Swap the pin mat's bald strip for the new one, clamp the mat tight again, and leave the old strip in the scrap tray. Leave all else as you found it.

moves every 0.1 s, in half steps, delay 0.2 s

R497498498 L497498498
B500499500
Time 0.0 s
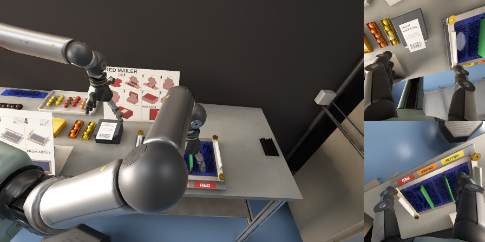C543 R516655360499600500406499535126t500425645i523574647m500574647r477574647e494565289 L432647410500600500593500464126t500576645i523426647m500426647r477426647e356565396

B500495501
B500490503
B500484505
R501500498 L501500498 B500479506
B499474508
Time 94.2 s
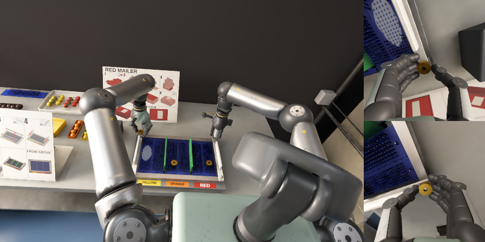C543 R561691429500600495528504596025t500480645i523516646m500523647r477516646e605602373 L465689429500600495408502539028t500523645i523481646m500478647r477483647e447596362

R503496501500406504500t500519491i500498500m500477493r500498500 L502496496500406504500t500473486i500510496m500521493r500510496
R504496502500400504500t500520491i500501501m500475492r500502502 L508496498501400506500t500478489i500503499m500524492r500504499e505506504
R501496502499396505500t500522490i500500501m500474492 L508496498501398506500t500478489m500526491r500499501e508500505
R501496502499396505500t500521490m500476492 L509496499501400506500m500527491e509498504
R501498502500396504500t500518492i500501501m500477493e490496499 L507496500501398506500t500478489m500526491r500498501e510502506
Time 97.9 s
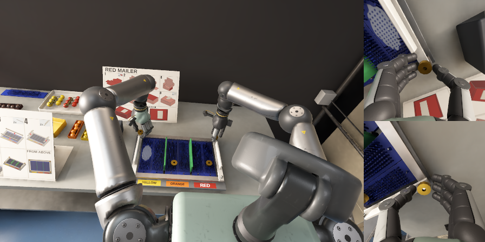C543 R562691429500600496543504590033t500474645i523524646m500524647r477524646e605603373 L466689429500600496415502552034t500526645i523476646m500475646r477476647e448594362

hold
hold
R501498495500496500500t500503500i500497500m500496500r500497500 L501498497500496500500t500497500i500503500m500503500r500504500
R501498495500492500500t500505500i500496500m500494500r500496500 L499498498500492500500t500496500i500504500m500505500r500505500
R500498496501490502500i500496500r500496500 L499498498500490500500t500496500i500504500r500505500
R500498496499490503500t500505500i500496500m500499499r500496500 L499498498501490502500t500496500i500504500m500505500r500505500
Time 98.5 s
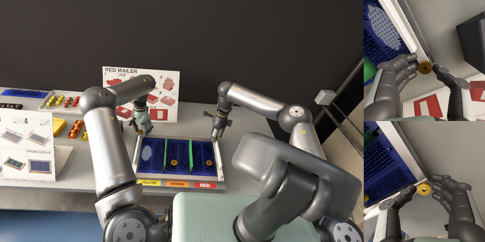C543 R561691429500600496542504591032t500474645i523524646m500524647r477523646e605603373 L465689429500600495414502551033t500526645i523477646m500476646r477477647e448594362

R500498493498486501500t500505500i500496500r500496500 L499498498501486502500t500501500i500504500m500499500r500504500
R500498493500476500500t500499500i500496500m500499499r500496500 L499498498501478502500t500499500i500499500m500501500r500501500
R501498495501456502500t500513495i500495498m500489497r500494498e492488498 L501498497501456502500t500486495i500506498m500509497r500506497
R502498496499436503500t500525487i500488495m500480494r500488495 L500498496499434503500t500472487i500513495m500518494r500513494
R502498496500416504500t500535480i500484493m500475492r500484493 L500498496500416504500t500465480i500518493m500523492r500518492
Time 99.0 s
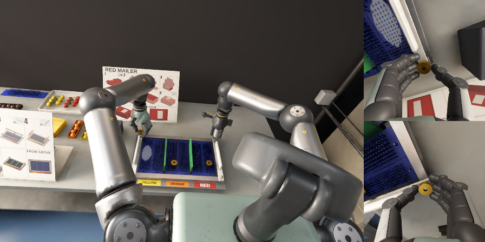C543 R561691429500600496528504596027t500479645i523518646m500524647r477517646e605602373 L465689429500600496408502539029t500523645i523482646m500477647r477483647e447595362

R503498498500402504500t500531482m500475491 L503498493500404504500t500469482m500523491
R503496501500398504500t500530483i500493497m500473490r500493497e484478493 L506496494500400504500t500471483i500509497m500527490r500509497e503510505
R502496503500398504500t500526486i500499500m500473490r500498500 L510496497501400506500t500475487i500503500m500529490r500503500e508502505
R500496504500400504500t500522489i500502502m500476492r500502502 L511496498501400506500t500479490i500499502m500528491r500499502e510498506
R499496503500398504500t500519491i500504503m500478494r500504503e487496498 L509498499500400504500t500482491i500496502m500523493r500496502e509502507
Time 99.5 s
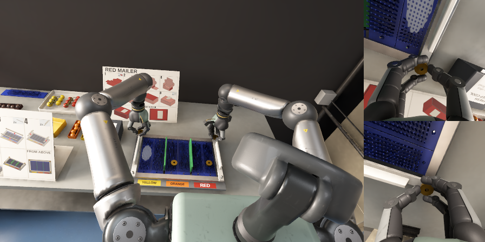C543 R562691428500600496460504591022t500485643i523502640m500525647r477502640e605596371 L464689428501600496405499470022t500514642i523498640m500475647r477500639e444599362

R499496503500398504500t500517492i500505502m500479494r500505502e490506503 L507498500500400504500t500484493i500495502m500521494r500495502e511500507
R497498502499396503500t500515494i500504502m500480494e490510503 L505498501501396506500t500487495i500494502m500518495r500494503
R497498502499398503500t500513495i500504502m500479494r500504502e488508503 L505498501501398506500t500489496i500495502r500495503e511502507
R496498500499406503500t500512495r500503501 L503498501500406504500t500489496i500496502m500518495r500496502
R497498499501442502500i500502501m500481494r500502501 L503498501499442503500t500489496i500497501m500517495
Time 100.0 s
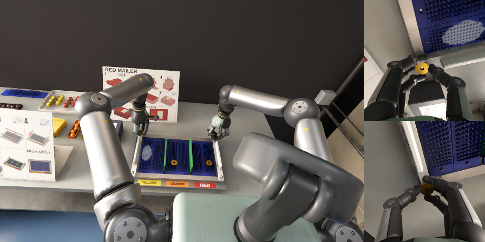C543 R563691429500600496400500509023t500484643i523506642m500525648r477505642e604594371 L465689428500600497481497402023t500516643i523495642m500476647r477497642e443599361

R498498497501478502500t500512496i500502501r500503501 Lt500490496m500516496r500498501
R498498497t500511496m500482495 Lt500491497i500498501m500515496r500498501
Ri500502500 L499500498500500500500i500498501r500498501
Rt500508497i500501500m500487496r500501500 L499500498t500493497m500511497
R498498497500504500500t500503499i500499500m500496499r500499500 L500498500500502500500t500498499i500500499m500504499r500500499
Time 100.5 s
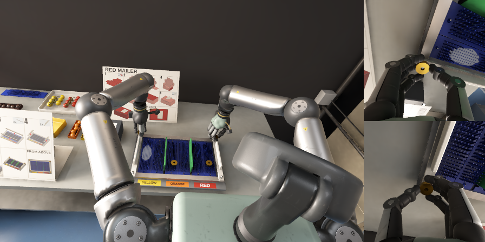C543 R563691429500600497407499464023t500483644i523509644m500524648r477509644e604592370 L466689428500600496525496403023t500517644i523491644m500477647r477493644e444600362

R495496496500506500500t500500499i500499500m500501500 L500498500500506500500t500500499i500501499m500499500
R495496496500508500500t500500499i500501500r500500499 L500496500500508500500t500500499i500500499
R495494496500516500500t500500499m500501500r500501500 L500494500500516500500t500499500i500499500m500498500r500499500
R495492496499536498500t500501500i500502500m500502500r500502500 L500492500502536499500t500499500i500498501r500498501e515488505
R498490497501558497500t500500499i500503500m500504499r500504500 L500490500501556497500t500501500i500496501m500496500r500496501e518482503
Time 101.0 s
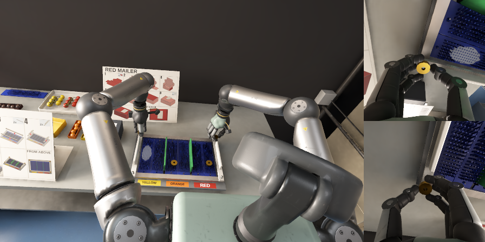C543 R562691429500600496405499468027t500480644i523510644m500524648r477509643e603592370 L465689429500600496521496402027t500520644i523491643m500476647r477492643e444600362

R498494497501580497500t500496499i500509501m500505499r500510501 L500492500500578496500t500504499i500490501m500495499r500490501
R498498497501596497500t500495500i500511502m500502499r500511502 L502494499500594496500t500505499i500489502m500497500r500487502
R499500498501602497500t500495500i500510502m500499499r500510502e498524508 L502498499500602496500t500505499i500491502m500500499r500488502
R502500499501602497500t500496500m500497499r500507502e496512505 L503500498500602496500t500502500i500494502m500502500
R503498498501602497500t500499501i500504501m500496500e494506501 L502498496500600496500m500503500r500496501e511494503
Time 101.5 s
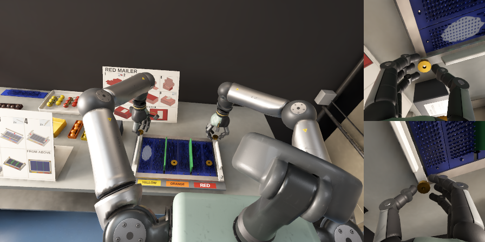C543 R561690429500600496406501535036t500475644i523519645m500528647r477518645e604596371 L465687429500600496455497411036t500525644i523481645m500471647r477482645e446596361

R502498496501600497500e494504501 L502496496501600495500m500503500e502506503
R502498496501600497500t500501500e495508503 L501498495500600496500i500499500
R502498499501602497500e492506502 L500498496500602496500i500499500m500502500r500499500e509502507
R503500498501600497500t500501500 L502498496500600496500e503510505
R503500498501594497500 L502502496500594496500
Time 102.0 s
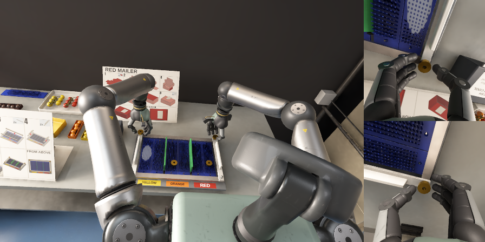C543 R561689429500600496466503594034t500473645i523524647m500525647r477523646e605598372 L465688429500600496403499477035t500527645i523477647m500475647r477477646e448593361

R503506498499574498500 L501504497501574497500e504510507
R502508496499546498500 L502506496502548499500
R500506496502522499500 L501506497500522500500
R501500497 L501500497500506500500
R502498496500500500500
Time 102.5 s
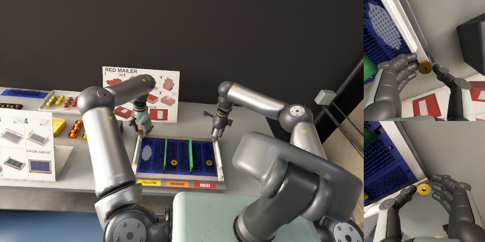C543 R562691429500600496540504592033t500474645i523524647m500524647r477523646e605602373 L466689429500600496413502550033t500527645i523476647m500476647r477476646e447594361

hold
Rt500502500i500498500m500498500r500499500 Lt500499500i500502500m500502500r500501500
R501498497500496500500t500505500i500495500m500494500r500496500 L502498499500496500500t500496500i500505500m500505500r500505500
R501498495500492500500t500505500i500495500 L502498499500492500500i500505500m500505500
R501498495500492500500t500505500i500495500m500494500r500496501 L499498498500490500500t500496500i500505500m500505500r500505500
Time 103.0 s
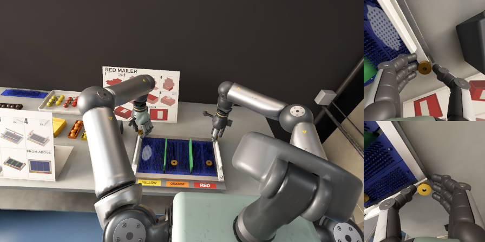C543 R561691429500600496542503590032t500474645i523524647m500524647r477523646e605602373 L465689429500600496415502552033t500526645i523476647m500476647r477476646e447594361

R501500495500490500500t500505500i500495500m500499499r500496500 L498498497500490500500t500496500i500505500m500505500r500505500
R500500493501484502500t500501500i500499500m500497499r500501500 L499498498501486502500t500496500m500501499
R500498493501476502500t500514495i500494498m500490497r500494498e495492499 L499498498501476502500t500500501i500501500m500502499r500499500
R501498495499456503500t500526487i500488495m500481494r500488495 L499498498499456503500t500487495i500506497m500510496r500506497
R502498496499436503500t500532482i500484493m500476491r500483493 L500498496499436503500t500474488i500513495m500518494r500513495
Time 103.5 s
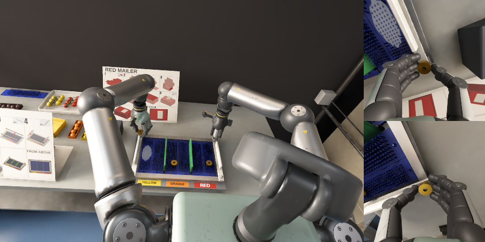C543 R561691429500600497531503595026t500479645i523517647m500523647r477519646e606601373 L465689429500600496409502541025t500522645i523484647m500479647r477483647e447595361

R503498498499416503500t500527485i500489495r500489495 L500498496500416504500t500468481i500517492m500523491r500517493
R503498501501404502500t500525487i500494498m500473491r500494498e484478493 L501498495500404504500t500471484i500512495r500512495
R503496501500400504500t500523489i500500501m500473491r500502502 L504496495500400504500t500474486m500526491r500507498e502508503
R503496501500400504500t500521490i500502502m500475492r500504503 L507496496501400506500t500478490i500500501r500501501
R501498502499398503500t500519492i500503502m500480494r500505503e486494499 L508496498501400506500t500481491i500498502m500524492r500498502e509502504
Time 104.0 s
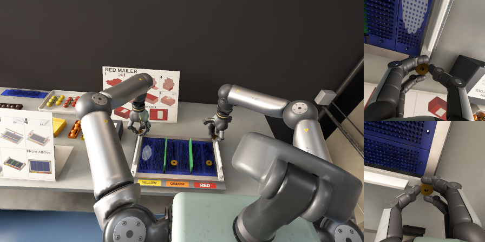C543 R562691428501600497460503592022t500484643i523502640m500524647r477504641e605596371 L464689428500600496405499470022t500515643i523499640m500476647r477498640e444599362

R499498503499398503500t500516493i500504502m500481495e488506503 L506496499500400504500t500483493i500496503m500521494r500496502e509500504
R499498503499396503500t500514494m500482495r500503501e490508503 L506496499500396504500t500486494i500496502m500519495r500495502e510500506
R498498501499396503500t500513495i500504501m500483495e489506502 L506498499500398504500t500488495i500495502m500517495r500495502e509502507
R498498501499398503500t500511496i500503501m500481495e489504502 L504498500500400504500t500490496i500496502m500516496r500495502e510500506
R498498501499404503500t500510496i500503501m500482495r500502501 L503498498500406504500t500491496i500496501m500515496
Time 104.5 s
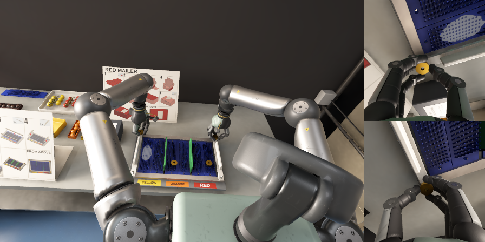C543 R563691428500600497404501528023t500484644i523506643m500524648r477508644e605594371 L465689428500600497462497407022t500517644i523497642m500477647r477496642e443599361

R497498499501440502500e489504502 L503498498499442503500t500491497i500497501m500517496
Rt500510496 L501498497498478501500
R501498497500498500500m500484495 Lt500489496i500501500m500518495
L501500497500500500500i500501500m500517495
hold
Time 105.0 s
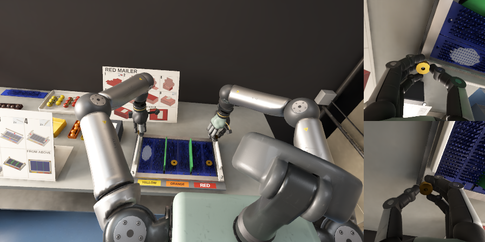C543 R562691429500600497407499464023t500482644i523509644m500523648r477511645e604593370 L465689428500600497526497403023t500518644i523492644m500478648r477492644e443600361

Lt500489496m500515495
Lt500490496i500499500m500514496
Rt500506498m500492498 L501498497500502500500t500495498m500507498
R498498497500502500500t500499500m500499500 Lt500499500i500501500m500500501
R498496497500506500500m500501500 L502496499500506500500t500501500i500499500m500499500
R498494497500510500500i500501500r500501500 L500494500500510500500r500499500
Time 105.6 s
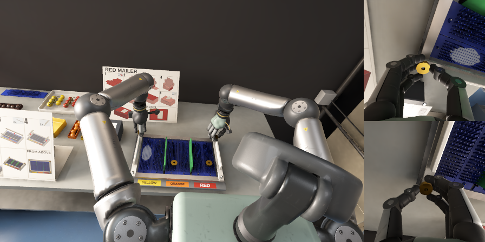C543 R562691429500600497407499464024t500482644i523509644m500523648r477511645e604593370 L465689428500600497525497403024t500519644i523492644m500478648r477491644e443600361

R498494497500524500500t500500499i500502500m500502500r500502500 L500492500500524500500t500501499i500498500m500499499r500498500
R497492495500546500500i500503500r500503500 L501490502499546498500i500498500r500497500
R497492495501568497500t500497499i500506500m500505499r500506500 L503492501501568497500t500504500i500494501m500495500r500494501e519482505
R501496497501586497500t500496499i500511501m500503499r500510501 L502496499501586497500t500506500i500488502m500496500r500489502
R501498497501598497500t500496500i500510502m500501499r500509502e497520507 L501496497500598496500t500506500i500488502m500499500r500489502
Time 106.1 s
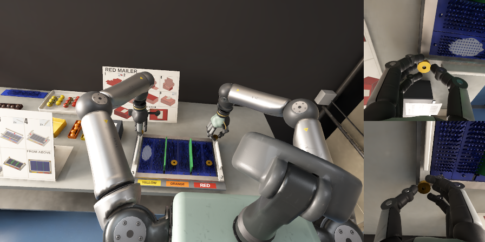C543 R561690429500600497401499484030t500477645i523511644m500525648r477512645e604595371 L465688429500600497504497400028t500522645i523491644m500476647r477490644e444599362

R501500497501600497500t500496500i500508502m500498500r500507502e493512504 L501498497500600496500i500490502m500502500r500491502
R502498499501602497500t500499501m500497500r500504501e489502502 L501498497500600496500t500501500m500502499
R503498498501602497500i500503501e491502501 L502498496500600496500t500498500m500502499e512496504
R503498498501602497500t500501500e492506502 L504498495501602497500i500498500r500498500e506508506
R502498499501600497500r500501500e494506501 L502500496501600497500
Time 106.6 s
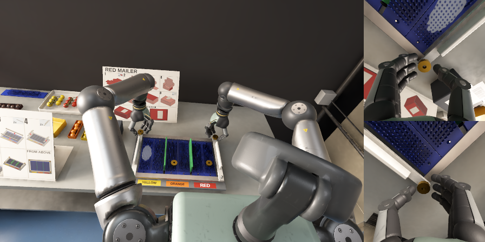C543 R561690429500600497434502575035t500473645i523523646m500525647r477523647e605597372 L465687429500600497418498442036t500528645i523477647m500475647r477477647e447593361

R502498499501600497500t500501500 L502498496500600496500e506506506
R502500496501600497500e499520505 L502498496500600496500
R502504496500586500500 L500504496501586497500e504510507
R503506498500560500500 L502504499502562499500
R503508498499534498500 L501506497500534500500
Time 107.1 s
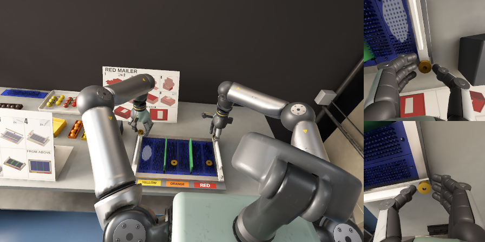C543 R561690429500600497521503598033t500474645i523524647m500524647r477524647e605599372 L466688429500600497405501532033t500526645i523476646m500476647r477476647e447593361

R501504497502514499500 L502502496500514500500
hold
R502498496500500500500
hold
hold
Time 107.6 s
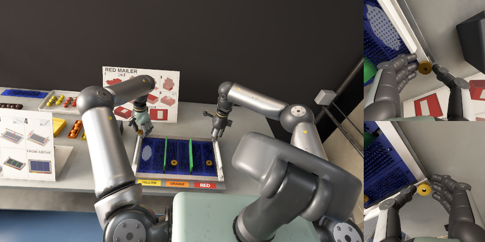C543 R561691429500600497543502590033t500474645i523524647m500524647r477524647e606602373 L466689429500600497415502553033t500526645i523476646m500476647r477476647e447593361

R501498495500496500500t500504500i500496500m500496500r500497500 L500498500500496500500t500497500i500503500m500503500r500503500
R501498495500492500500t500505500i500495500m500494500r500495500 L500498500500492500500t500495500i500505500m500505500r500505500
R501498495500490500500t500505500i500495500m500494500 L499498498500490500500
R501498495501490502500t500505500i500495500m500499499r500495500 L499498498500490500500t500495500i500505500m500505500r500505500
R500498493501484502500t500501500i500499500m500497499r500499500 L499498498501486502500t500501500i500505500m500501500r500505500
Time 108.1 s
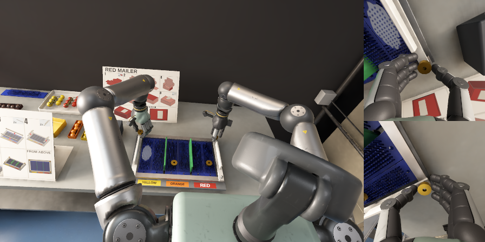C543 R561691429500600497539503592027t500477645i523521647m500522647r477521647e606602373 L465689429500600497413502549027t500523645i523479646m500479647r477479647e447594361

R501498495500476500500t500514495i500494498m500489497r500494498 L498498497501476502500t500487495i500506498m500508497r500506498
R500498496500456500500t500526487i500487495m500480493r500487495 L500498496499456503500t500474488i500512495m500516494r500512495
R500498496499436503500t500534481i500483493m500475491r500483493e489486497 L500498496499434503500t500465480i500516493m500522491r500517493
R502498496499416503500t500527486i500489496m500477492r500490496 L502496496499416503500t500468482m500524491r500513495
R503496501500404504500t500527486i500493498m500473491r500493498 L506496494502404503500t500470483i500508497m500527490r500508497
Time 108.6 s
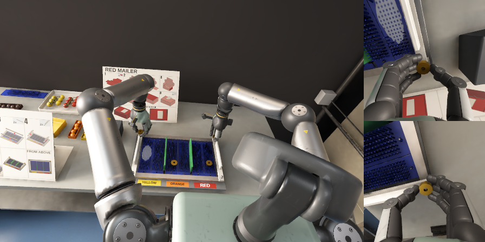C543 R561691428501600497512503599023t500483644i523510644m500523647r477511644e606600373 L465689429500600497403500523023t500518644i523489644m500478647r477489644e446595361

R503496501500400504500t500524488i500499500m500474491r500500501e485482495 L509496495502400503500t500475487i500502500r500502500
R501496502500398504500t500521490i500502501m500477493r500503502 L510496497500400504500t500479490i500498502m500523493r500498501e508506505
R501498502499396503500t500518492i500504502m500480494r500506503 L510496497500398504500t500482492i500496502m500522494r500496502e513496506
R499498503499396503500t500515494i500505503m500481495e484500500 L508496498500398504500t500485493i500495502m500520494r500495502e510498506
R498498501501396502500t500512495i500505502m500482495e490508503 L506496499500398504500t500486494i500495502m500518495r500495502e509504507
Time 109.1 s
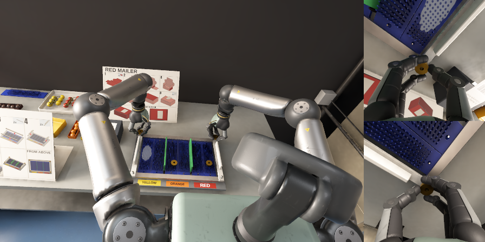C543 R562691428500600497429502570022t500484643i523503641m500524648r477505642e606594371 L464689428500600497423498437022t500515643i523498641m500476647r477498641e443600361

R498498501501398502500t500512495m500480494r500501500e492506502 L507498500500400504500t500488495i500496502m500520494r500496502e511502507
R498498501499398503500t500510496i500503501m500483495r500502501e490508503 L507498500500398504500e510502506
R498498501499404503500m500482495e490508503 L504498500500404504500t500488495i500498501m500519495r500498501e510500506
R499498498500440500500 L502498499501440502500m500518495
R499498498500480500500r500501500 L502498499500480500500t500488495m500517495
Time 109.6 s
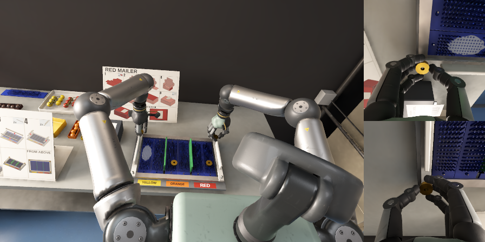C543 R563691429500600498402499481023t500482644i523509644m500523648r477509644e605593370 L465689428500600498509498400023t500517644i523492643m500477647r477493643e443599361

R499498498500496500500t500509497i500502500m500484495r500502500 Li500499500r500499500
Rt500510496i500501500m500483495r500501500
Rt500508497m500487496 Lt500491496m500513496
R498498497500502500500t500503499i500499500m500496499r500499500 L502498499500502500500t500497499m500504499
R498496497500504500500t500500499m500501500 L500496500500504500500t500501500m500499500
R498496497500508500500t500500499i500501500r500501500 L500494500500508500500
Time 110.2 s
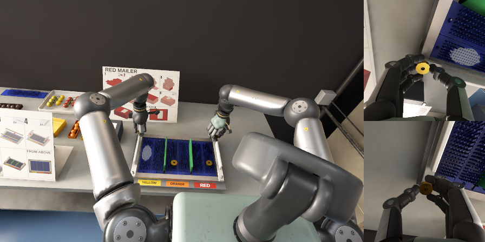C543 R562691429500600498407499464023t500482644i523510644m500523648r477511644e604593370 L465689428500600498525498403023t500518644i523491644m500477647r477491643e443599361

R498494497500516500500t500500499m500501500 L500494500500516500500i500499500m500499500r500499500
R497492495500536500500i500502500m500502500r500502500 L501492502499536498500t500500499i500498500m500499500r500498500
R497492495502556499500t500499500i500503500m500504500r500504500 L501490502501556497500t500502499i500496500m500497500r500496500e517488506
R500494496502578499500t500496500i500509501m500505499r500509501 L502492499501578497500t500504499i500490501m500495499r500490501e517480501
R501496497499594498500t500495500i500511502m500502499r500510502 L501496497501592497500t500504499i500489502m500497499r500489502e518482503
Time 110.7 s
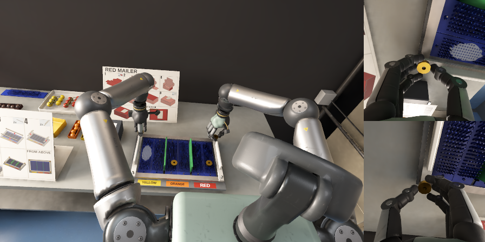C543 R562690429500600497402499479029t500478645i523511644m500524648r477511644e604594371 L465688429500600497510497401028t500521645i523490644m500476647r477491643e444598361

R501500497499600498500i500510502m500499499r500509502e490516506 L501498497501600497500t500504500i500490503m500499500r500490503
R501500497501600497500m500497499e492506502 L502498496498600497500m500502500r500493502e512498504
R502498499501602497500t500501500e494506501 L502496496499602498500t500500501i500496501m500503500
R503498498502600499500t500501500m500498500e494506501 L502498496501600497500e506502506
R502498496502602499500i500501500r500501500e494502501 L502498496500602496500e501512506
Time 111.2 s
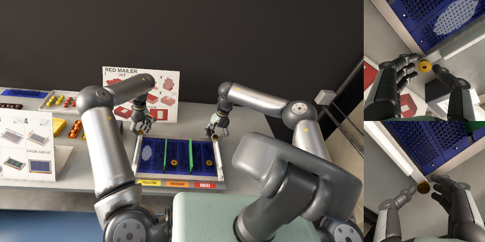C543 R561689429500600497420502561036t500473645i523522646m500526647r477522646e605597372 L465687429500600497431498428036t500527644i523478646m500473647r477478646e446593361

R503498498501602497500e494506501 L502500496500602496500
R502500499499600498500 L501500497501600497500e508502505
R501502497500596500500 L502500496501596497500e506506506
R502506496502572499500 L502504496499572498500e505514509
R503508498501546497500 L502506496500546500500
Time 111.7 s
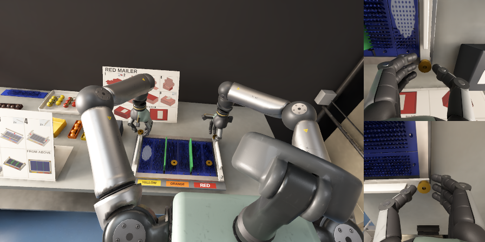C543 R561689429500600498495502600033t500474645i523524646m500525647r477524647e605599372 L466687429500600498400500506034t500526645i523476647m500475647r477476646e446593360

R503506498500524500500 L501504497500524500500
hold
R502498496500500500500
hold
Rt500501500i500499500m500498500r500498500 L501498497t500498500i500502500m500502500r500501500
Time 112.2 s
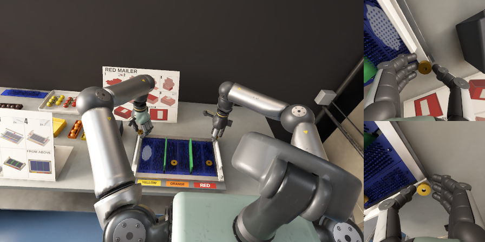C543 R561691429500600498543502590033t500474645i523524646m500525647r477524647e607602373 L466689429500600497415501553033t500526645i523476647m500475647r477476646e446594361

R500498496500496500500t500505500i500496500m500495500r500495500 L501498497500496500500t500495500i500505500m500505500r500504500
R501498495500492500500m500495500 L499498498500492500500t500495500
R501498495500490500500i500496500m500495500r500495500 L499498498500490500500t500495500i500505500m500505500r500504500
R501498495500490500500t500504500i500496500m500500499r500495500 L499498498500490500500t500501500i500505500m500505500r500504500
R501498495501484502500t500499500i500496500m500500499 L499498498501486502500t500501500m500501500r500504500
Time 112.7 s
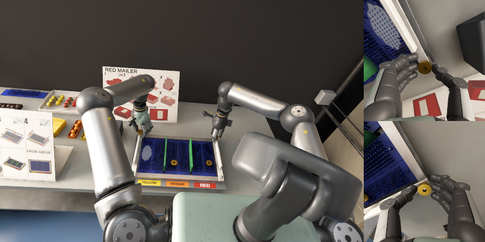C543 R561691429500600497540502592028t500477645i523521646m500522647r477520647e606602373 L465689429500600497413502550027t500523645i523479647m500479647r477479646e446594361

R501498495501476502500t500506498i500498499m500494498r500497499 L499498498501476502500t500485494i500506498m500508497r500506498
R501498495500456500500t500520492i500491497m500484496r500491497 L501498497501456502500t500471486i500512495m500516494r500512495
R500498496500436500500t500533483i500485494m500477492r500484493e488484496 L500500496501434502500t500463479i500516492m500522491r500516493
R501498497499416503500t500534480i500484493m500475490r500484492 L501498495501416502500t500468482i500512494r500512495
R504498500499404503500t500532482m500472490r500489495 L506496494499404503500t500472485i500507498m500526491
